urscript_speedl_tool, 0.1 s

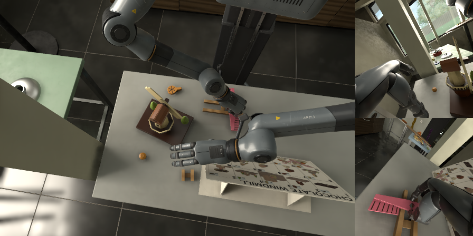R 211 930 342, 4 100 0, 91 -3 -42, 9, tips 14 28 123, 25 63 124, 6 44 69, -13 40 61. L 25 744 135, -45 89 9, 88 43 18, 96, tips 17 13 122, 29 -106 123, 6 -107 125, -18 -107 121. Base. Camera 957, -2 95 31, 100 2 0

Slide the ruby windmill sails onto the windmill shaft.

speedl(in_tool([-0.001, 0.000, -0.017, 0.00, 0.00, 0.00]), a=5) # right
rq_move(255) # right
set_thumb([0.000, 0.000, 0.000]) # right
set_index([0.000, 0.000, 0.000]) # right
set_middle([0.000, 0.000, 0.000]) # right
set_ring([0.000, 0.000, 0.000]) # right
speedl(in_tool([0.000, 0.000, 0.000, 0.00, 0.00, 0.00]), a=5) # left
rq_move(0) # left
set_thumb([0.000, 0.000, 0.000]) # left
set_index([0.000, 0.000, 0.000]) # left
set_middle([0.000, 0.000, 0.000]) # left
set_ring([0.000, 0.000, 0.000]) # left
set_base([0.000, 0.000, 0.00])
